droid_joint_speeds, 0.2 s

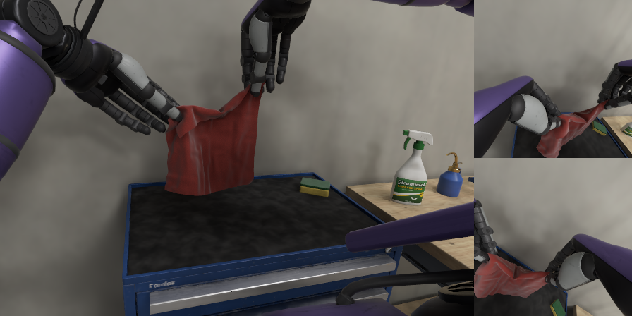R joints 129 -15 -91 57 -99 87 -108, 788 258 353, 11 0 -99, 99 -1 11, 0, tips 26 73 218, 37 94 221, 7 89 221, -22 88 213, -48 91 191. L joints 55 61 -11 100 94 -77 49, 769 472 290, 6 -78 -62, -100 -8 0, 0, tips 26 -68 218, 38 -90 221, 7 -87 219, -22 -88 213, -48 -92 191. Torso joints 395. Camera 12 541 431, 90 -29 -32, -29 -96 5

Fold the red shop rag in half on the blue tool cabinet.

[-0.03, -0.04, -0.08, 0.22, -0.20, -0.25, 0.11, 1.00, 0.000, 0.000, 0.000, 0.000, 0.000, 0.000, 0.000, 0.000, 0.000, 0.000, 0.000, 0.000, 0.000, 0.000, 0.000, 0.43, 0.07, -0.20, -0.25, -0.10, -0.42, -0.24, 1.00, 0.000, 0.000, 0.000, 0.000, 0.000, 0.000, 0.000, 0.000, 0.000, 0.000, 0.000, 0.000, 0.000, 0.000, 0.000, 0.000]
